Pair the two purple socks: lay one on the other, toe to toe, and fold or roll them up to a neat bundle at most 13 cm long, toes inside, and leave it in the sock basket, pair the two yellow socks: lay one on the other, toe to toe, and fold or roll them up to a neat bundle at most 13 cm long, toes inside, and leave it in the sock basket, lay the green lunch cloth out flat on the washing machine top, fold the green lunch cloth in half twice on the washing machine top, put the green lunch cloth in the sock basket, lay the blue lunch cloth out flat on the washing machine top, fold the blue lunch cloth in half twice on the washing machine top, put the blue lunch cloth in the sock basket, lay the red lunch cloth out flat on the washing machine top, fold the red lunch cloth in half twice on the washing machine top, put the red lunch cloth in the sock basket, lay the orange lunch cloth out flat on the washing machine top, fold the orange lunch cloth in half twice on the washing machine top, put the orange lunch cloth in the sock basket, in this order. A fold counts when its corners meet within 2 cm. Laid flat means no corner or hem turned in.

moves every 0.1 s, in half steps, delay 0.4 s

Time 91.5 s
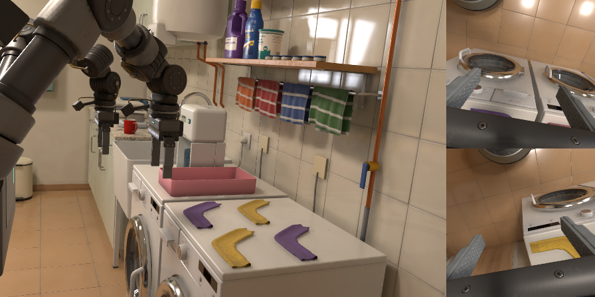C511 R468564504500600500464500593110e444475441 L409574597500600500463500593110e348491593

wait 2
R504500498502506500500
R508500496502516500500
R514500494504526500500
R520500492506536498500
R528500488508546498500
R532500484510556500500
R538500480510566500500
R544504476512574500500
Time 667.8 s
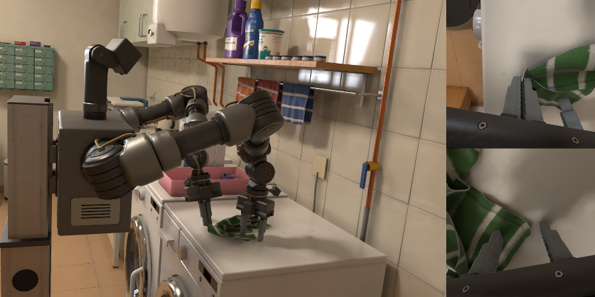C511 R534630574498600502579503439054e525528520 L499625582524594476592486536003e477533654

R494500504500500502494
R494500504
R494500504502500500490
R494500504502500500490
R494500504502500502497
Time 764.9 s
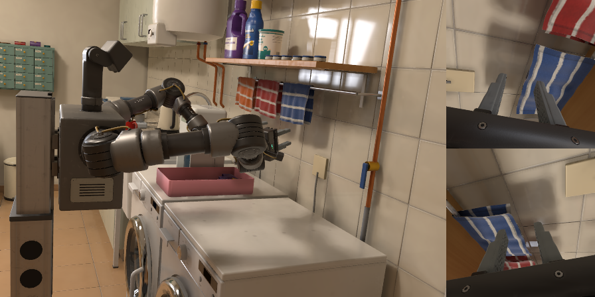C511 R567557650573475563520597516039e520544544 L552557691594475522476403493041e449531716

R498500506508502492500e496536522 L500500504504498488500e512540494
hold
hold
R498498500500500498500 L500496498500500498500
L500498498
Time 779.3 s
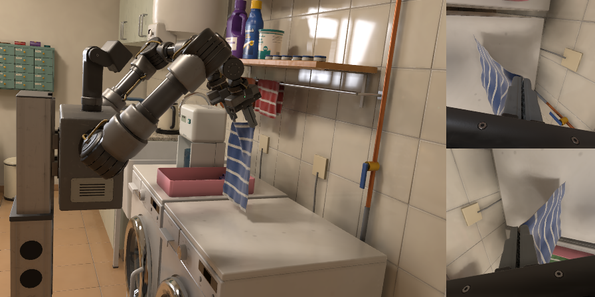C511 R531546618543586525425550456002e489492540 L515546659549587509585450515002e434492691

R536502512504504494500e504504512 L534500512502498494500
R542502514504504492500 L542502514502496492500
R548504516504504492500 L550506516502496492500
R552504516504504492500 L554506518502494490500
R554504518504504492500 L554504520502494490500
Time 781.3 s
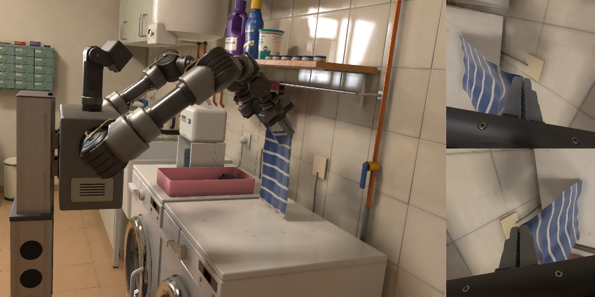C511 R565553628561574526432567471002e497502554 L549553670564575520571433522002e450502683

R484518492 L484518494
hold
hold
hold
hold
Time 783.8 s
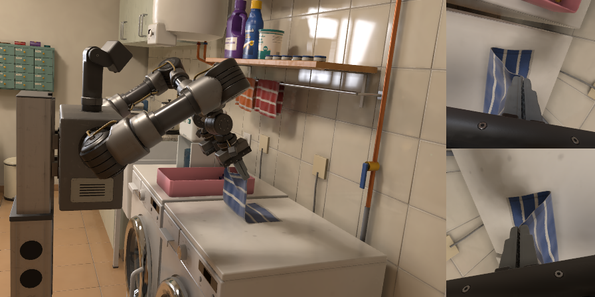C511 R525595614549585518420552471002e504510548 L510595656549585518580448529002e452510692

R446554478496500508500 L446554478498500508500
R450548480498500508500e502516528 L450548480498500508500
R456542484498500508500 L458542484498500506500
R464534488498500506500 L464534488498500506500
R474524492498500504500 L474524492
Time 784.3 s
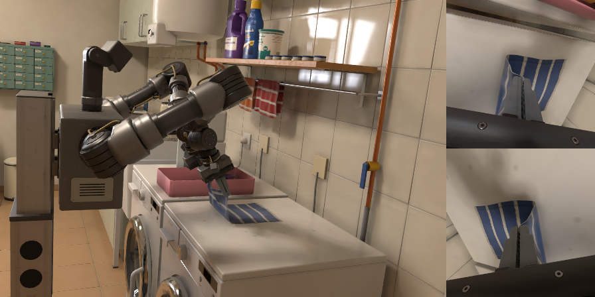C511 R511609608544588516417547469002e506515554 L495609651543589516583454531002e457514689

R484516494 L482516494
R492508496 L492508496498500502500
hold
hold
hold
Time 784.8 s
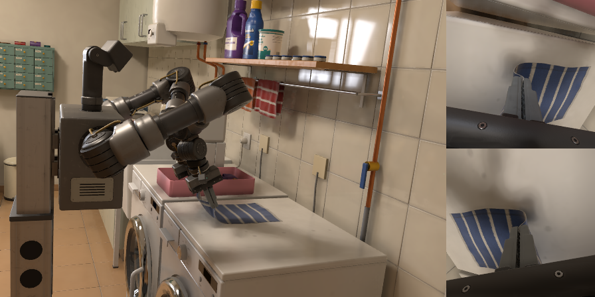C511 R503617606540590515415543469002e507517559 L487617648540590515585457531002e460518686

R494504498500500502500 L494502498
R490508496 L490506496
R482512494 L482514494500500502500
R476516492498500502500 L476518492
R468522490498500504500 L468522490500500504500e510506476
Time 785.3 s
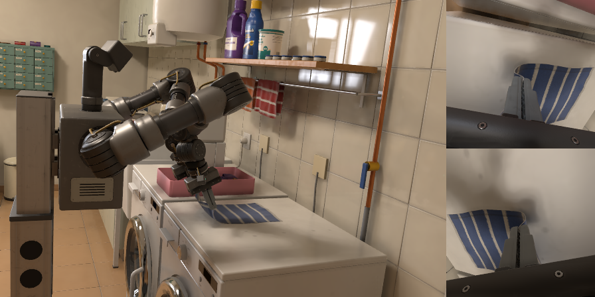C511 R502618605540591515415542469002e507518560 L486618647539591514585458531002e461519686

R464526488498500504500 L464524488498500504500e506494466
R464528488498500504500 L462526488498500504500e506490456
R464526488498500504500 L464526488498500504500e508496460
R466524488e482502538 L466524488e512510466
R470520490500500502500e478496538 L470520490498500504500
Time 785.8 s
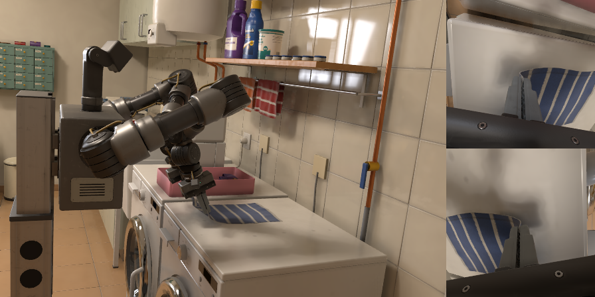C511 R495623603538592514414540468002e506520565 L480622645538592514586460531002e463519680

R476516492498500502500e474484534 L478516492
R484510496e474478526 L486510496
Re480480514 L492506498
R498500498500500502500
hold
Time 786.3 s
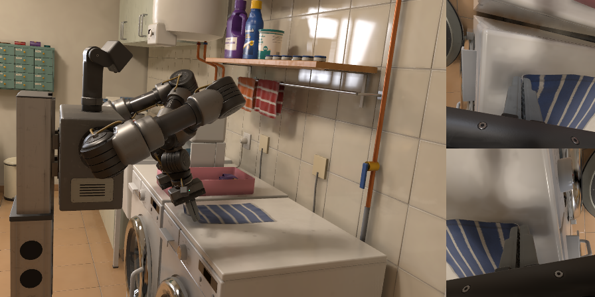C511 R488628600536592513413538468002e502521575 L472628643535593513587462532002e466521672

hold
hold
hold
R500500500500500500510 L500500500500500500510
R500500500500500500508e492492506 L500498498500500500508
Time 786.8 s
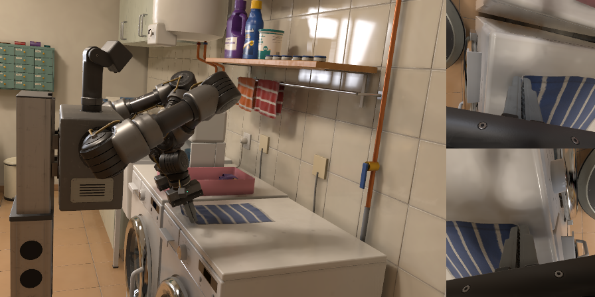C511 R487629600535593513413537468002e500518576 L471629642535593513587463532002e466521671

Re488488508
R500498500
hold
hold
R500500500500500500510 L500500500500500500510
R498498500e482482508 L498498500
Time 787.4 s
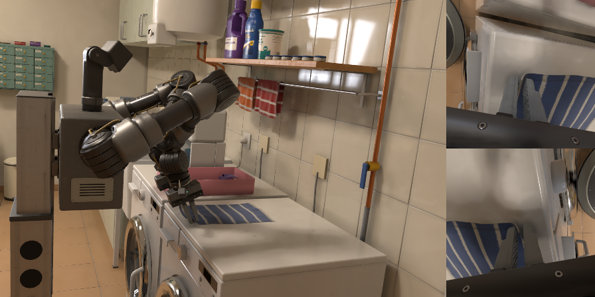C511 R487629600535593513413537468009e498517577 L471629642535593513587462532010e466521671

R496494500500500500520e468468514 L498494500500500500520
R496492500e458458516 L496492500
R498490498e462460510 L496490500500500500507
R498488498500500502500e470466500 L496488498500500502500
R496484498500500504504e484470486 L498484498500500504500
R496478498498500506500 L498478498498500506500
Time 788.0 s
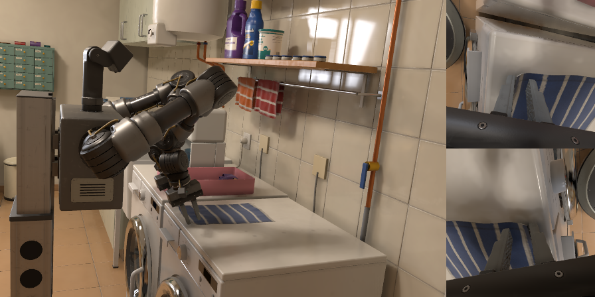C511 R486628600535593513413537468029e493511579 L471628642535593513587462532030e466520671

R496474498496500506500 L496474498496498508504
R496472500496500508500 L496472498496500508500
R498470500498500508504 L498472500498500508500
R504468502498500508500 L504470502498500508500
R514468504496500508500 L514468504496500508503
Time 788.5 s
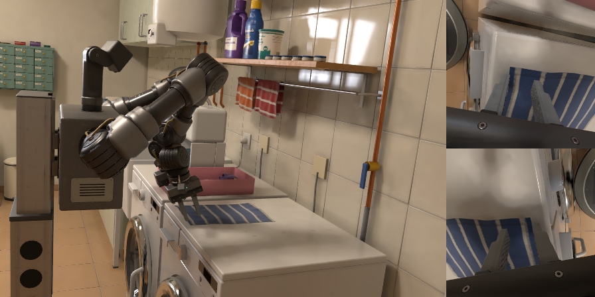C511 R486624600533594512412535468033e489504576 L470624642532594512588465532036e462516675

R522466508496500510500 L524464508496500508500
R530464512496500510503 L530462512496500510500
R536462514498500510500 L536462514496500510500
R538462514498500510500 L538464514496500508503
R536468514496500508500 L536468512498500508500
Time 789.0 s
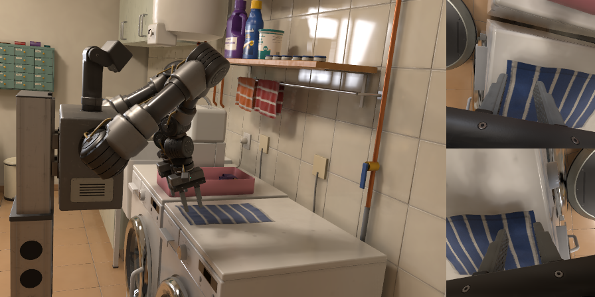C511 R487616600526596509410528467037e490498563 L471616642526596509590473533039e456511684

R532474512496500506503 L530472512498500506500
R524480508498500504500e496494488 L524480510498500504500
R516486506 L516488506
L506496502500500502500
L502498500500500500503
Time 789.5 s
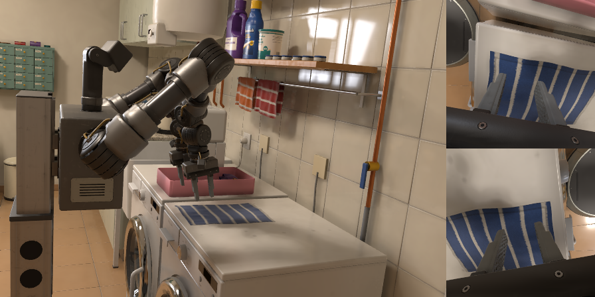C511 R496607603518598507408519466043e492496553 L480607645518598507592481534042e451509693

hold
hold
hold
hold
R506500502500500502500 L506500502
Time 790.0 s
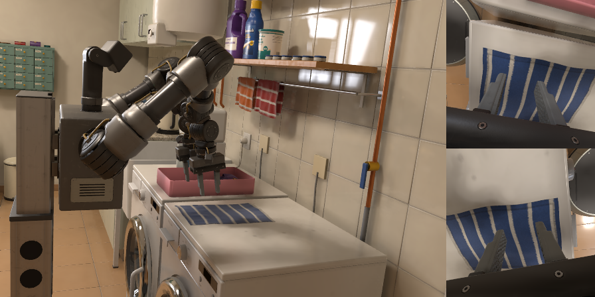C511 R498605604516598506408518466043e491496552 L483605647516598506592483534043e451509694

R516502504 L516502506500500502500e502500498
R532504510498500504500 L530504512500500504500e504504500
R544506514498500504500e526526500 L542506516498500504500
R554506520498500506500e536538498 L554506520498500506500
R562508522498500506500 L562508524498500506500
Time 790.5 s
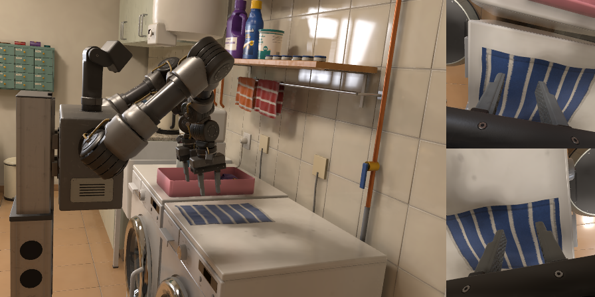C511 R500605605516599506408517466043e492496552 L484605647516599506593483534045e451509694

R568508521498500506500 L568508525498500506500
R572510521498500506500e532544514 L570510525498500506500
R570510523498500506500e530546518 L570510525498500506500
R568512523498500506503e526546524 L568512525498500506500
R562512522498500504500e518538528 L562512524498500506500
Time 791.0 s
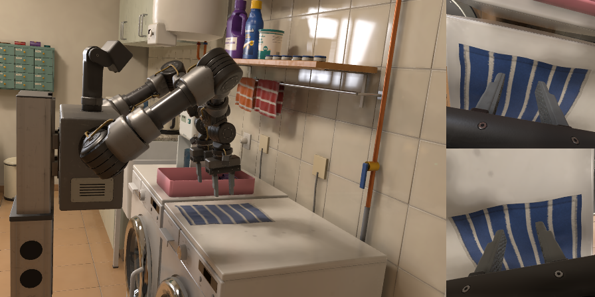C511 R514607609511599504407511465043e499504553 L498607652511599504593489534045e454514694

R556512520498500504500e516538528 L554510522498500504500
R548514516498500504500e516540526 L548514518498500502500
R544518514e514540526 L544516516498500502500
R542522516498500502500e514542528 L542522514498500504500
R542526516498500502500e512546532 L542526516
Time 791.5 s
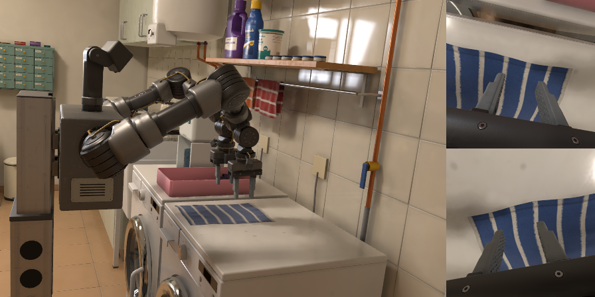C511 R530610615505600502406505465046e505515559 L514610658504600502594495534045e460520688

R542530516498500504500 L542532516500498502500
R542532516 L540534516500500502500
R542532514500500502500e506550538 L540534514498500504500
R538534514500500502500e506560538 L538532514e530552466
R534534512500502504500e502560540 L534532512500500502500e528558466
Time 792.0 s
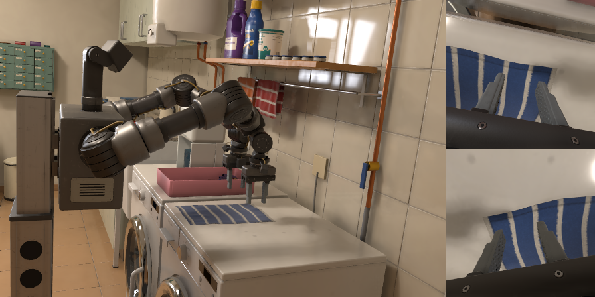C511 R541616619501600500406501465046e508526567 L525616662502600501594498535045e466527682

R530532510e496552542 L530532512500500502500e526560464
R526528510498500502500 L526528510e518546466
R522522508 L520522508500500502500
R514516506 L514516506
R510510502 L510510504
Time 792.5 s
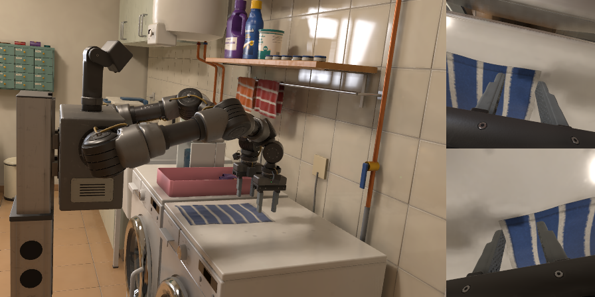C511 R550623622498600500406498466046e509537575 L534623665499600500594501534045e472538675

hold
hold
hold
hold
hold
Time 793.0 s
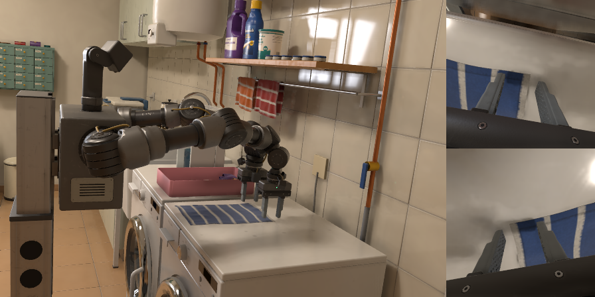C511 R555628623498600499406498465046e507545582 L538628667497600499594503534045e475547667

R500504500 L500504500
R500506500 L500508500
R500512500 L500512500
R500512500 L500512500
R500512500 L500512500
R500508500500500500495 L498510500500500500496
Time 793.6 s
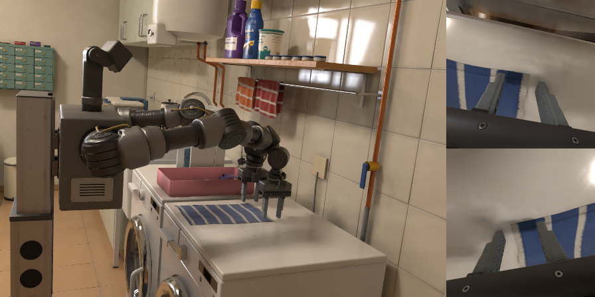C511 R555628623498600499406498465046e507546583 L538628667497600499594503534045e475547667

R498506500
R494502498500500500493 L496500498500500500493
R494502498 L496502498
R496502498500500502493 L494502498500500502495
R496502498 L494502498
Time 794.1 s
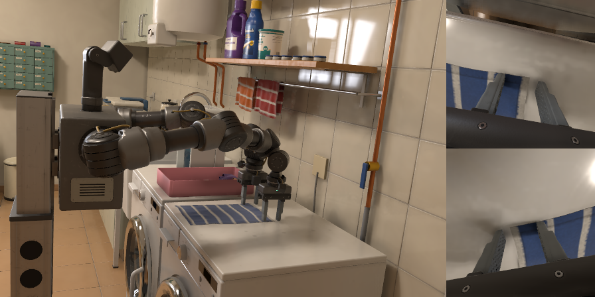C511 R555631623498600499406498465044e508548583 L538631667497600499594503534044e475549667

R496502498500500502496 L494502498498500500493
R494502498 L494502498498500500500
R494502498498500502496 L496502498500500502497
R494502498 L496502498500500502500
R496502498 L496502498
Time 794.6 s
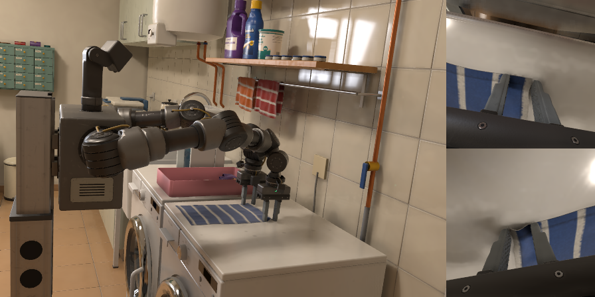C511 R553631623497600499406497465026e508547582 L537631667497600499594503534026e475548669

hold
hold
hold
R498502498500500502495 L498502498500500502495
R496502498500500502490 L496502498500500504490
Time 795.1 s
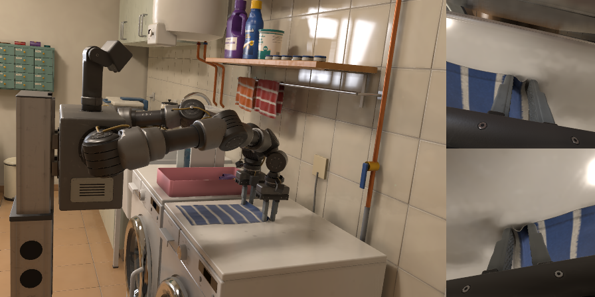C511 R552631622496600498406496465022e508547581 L535631666496600498594504534022e475547670

R494502498500500502490 L494502498498500504490
R494502498498500504491 L494502498498500504490
R494502498498500504500 L492502498498500504500
R494502498498500504500 L492502498498500504493
R494502496498500504496 L494502498
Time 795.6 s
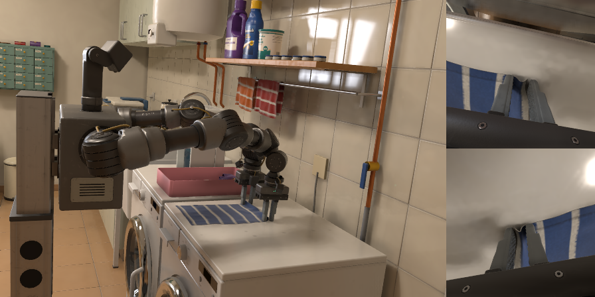C511 R551631622495600498406495465012e508547581 L535631666495600498594506534023e475548669

R496502498 L494502498500500502500
R496502498500500500500 L496502498500500502495
R494502498 L496502498
hold
L498502500
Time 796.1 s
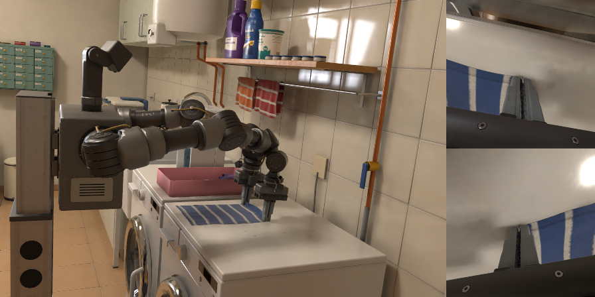C511 R550631621492600497407491465003e508547583 L533631665492600497594509534005e475548669

hold
hold
hold
R500500500 L500500500500500498500
R498498500502500498500 L498498498502500496500
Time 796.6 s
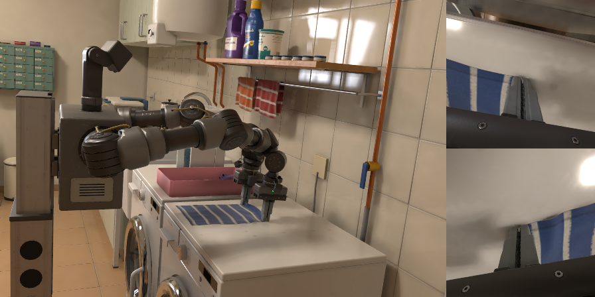C511 R549631621492600497407491465003e508546581 L532631665491600497593509534003e475547669

R494492498502500494500 L494492498502500494500
R492486496502500492500 L492486496502500492500
R490482496502500492500 L492480496502500492500
R490480496504500492500 L490480496502500494500
R488478496 L488478496502500494500
R486478494502500496500 L486476494
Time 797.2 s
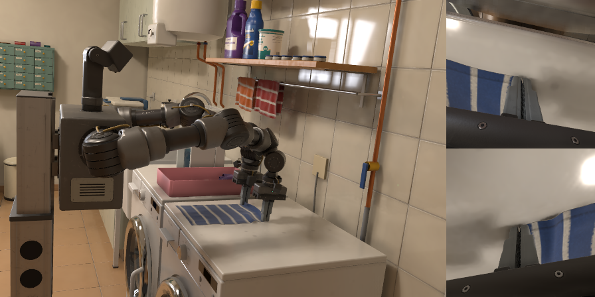C511 R548630621494600498406494465003e510543577 L532630665494600498594506534003e474544674

R480474494 L482474492502500496500
R478470492502500496500 L478472492
R474470492 L476470490502500496500
R474470490502500498500 L474472488
R472474490500500498500 L472472488500500496500
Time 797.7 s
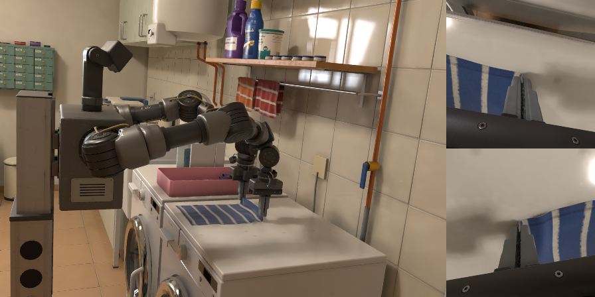C511 R545625620500600500406500465003e512537569 L529625664499600500594501534003e470538681

R470476490500500496500 L470476490500500496500
R468480490500500496500 L468480490502500496500
R464482488502500496500 L464482488502500496500
R462484484502500496500e500478466 L460484484502500496500
R458484484502500494500e498476468 L458484484502500496500
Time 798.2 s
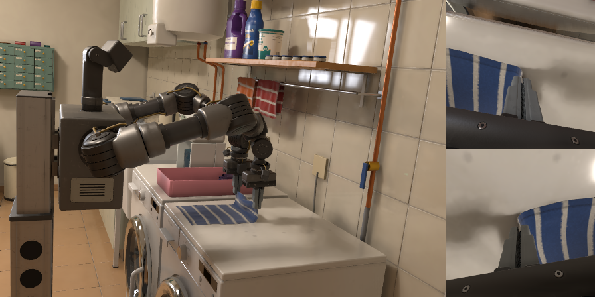C511 R540618618502600501406503465003e512532563 L523618661502600501594497534003e467532686

R456486486502500494500e498478472 L456486482502500494500
R456486484502500494500 L454488484502500494500
R456492484502500496500 L456490484502500494500
R458494484502500496500 L458494484502500496500
R458500484502500494500 L458500484502500494500
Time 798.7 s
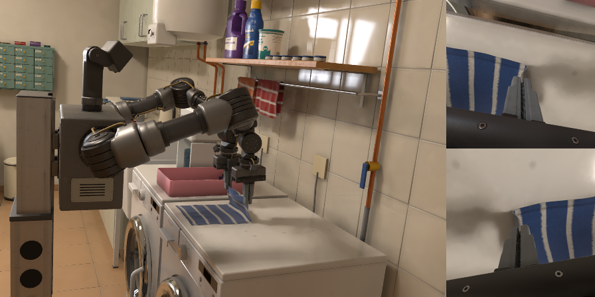C511 R529613614508600503407508465003e512526554 L513613658507600503594492534003e462527694

R458504484502500494500 L458504484502500494500
R456510484502500494500 L456510484502500494500e492490504
R456514484504500492500 L454514484502500494500e496494500
R454518484504500492500 L454518484504500492500
R454520484504500492500 L456520482504500492500
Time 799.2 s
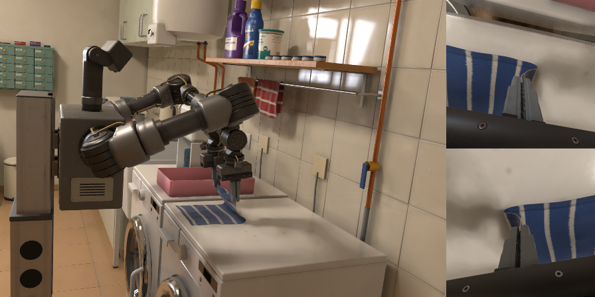C511 R518612610513599505407514466003e512523549 L502612653513599505593486534003e459525698

R456522486502500494500 L458522484502500492500e504492484
R460522486502500494500 L460520486502500494500e502482478
R466518488502500494500 L466518488502500494500e502484478
R472516488 L472516488502500496500
R480512492500500498500 L478514492502500496500
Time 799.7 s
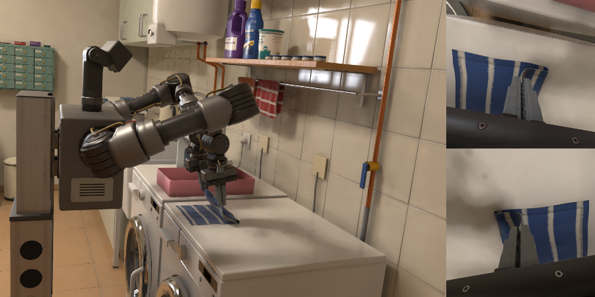C511 R507616606520598508408521466003e512524550 L491616649520598507592479534003e459523696

R486510496500500498500 L486508496
hold
L498502500
hold
R500500498
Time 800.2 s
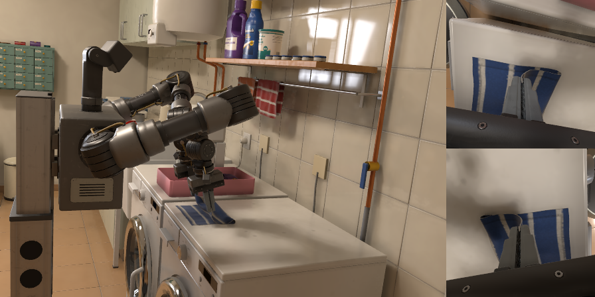C511 R500620604524597509409525467003e512525553 L483620647524597509591474534003e460522692

hold
R498502498 L498500500
R494504498502500498500 L494504498500500498500
R490510496502500496500e494498516 L488510494502500494500
R484516494502500492500e492492526 L482516492504500492500
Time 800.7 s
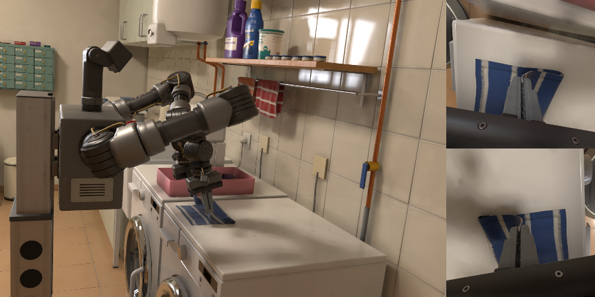C511 R499621604524597509409526467003e512525553 L483621647524597509591474534003e460522692

R480518492502500492500e486488534 L478520492504500492500
R480518492502500492500e486488536 L478520492502500494500
R484516494502500494500e486492534 L482518494502500494500
R486516494502500494500e490500530 L486516496502500494500
R488516494502500494500e494506528 L488514494502500494500
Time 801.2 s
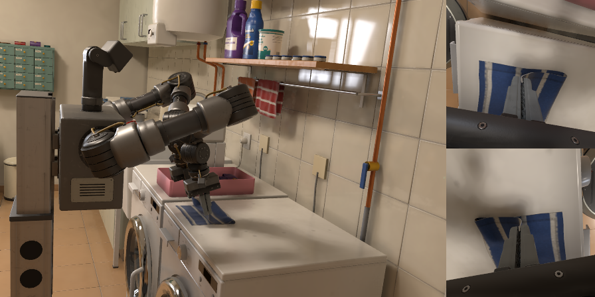C511 R498623603527596510410529467003e511525556 L481623646527596510590471533003e462523689

R488514496502500494500e492508530 L488512494502500494500e510496464
R490510498502500496500 L490510496502500494500e506490462
R492508496502500496500 L492508498502500496500e502488466
R496506498 L496506498e500490478
hold
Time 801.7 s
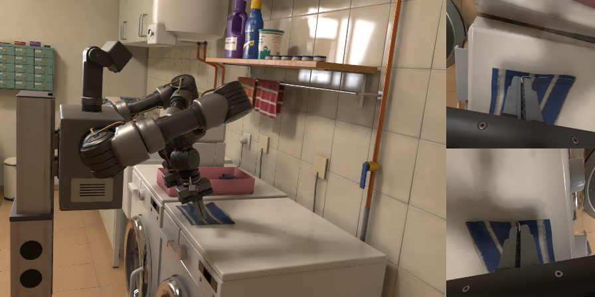C511 R493627601532594512412535468003e508524565 L476627644532594512588466533003e465525682

hold
hold
hold
R498498500500500500506 L498498500500500500510
R498498498498500502512 L498498500500500502512
